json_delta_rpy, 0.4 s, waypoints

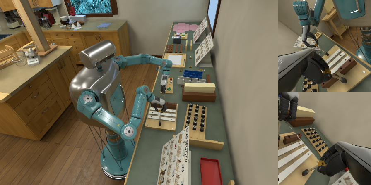R 450 -9 1047, 2 0 -100, 99 15 2, 17, tips 15 29 125, 21 62 125, 4 61 125. L 445 217 1047, 1 0 -100, -1 100 0, 16, tips 15 -29 125, 21 -59 125, 5 -61 125. Base. Camera 586 -816 1893, -25 73 -63, 96 25 -9

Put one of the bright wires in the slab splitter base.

{"right": {"position": {"x": 0.8, "y": 0.7, "z": -4.0}, "grip": 0.03, "thumb": {"thumb_x": 2.0, "thumb_y": 21.6, "thumb_z": -6.9}, "index": {"index_x": -0.8, "index_y": -13.0, "index_z": -4.7}, "middle": {"middle_x": 0.0, "middle_y": -8.0, "middle_z": -4.0}}, "left": {"position": {"x": 0.7, "y": -0.7, "z": -2.7}, "rotation": {"roll": 0.0, "pitch": 0.0, "yaw": -0.1}, "grip": 0.01, "thumb": {"thumb_x": -0.9, "thumb_y": -20.9, "thumb_z": -6.9}, "index": {"index_x": -0.7, "index_y": 10.8, "index_z": -4.0}, "middle": {"middle_x": 0.4, "middle_y": 8.9, "middle_z": -3.7}}}
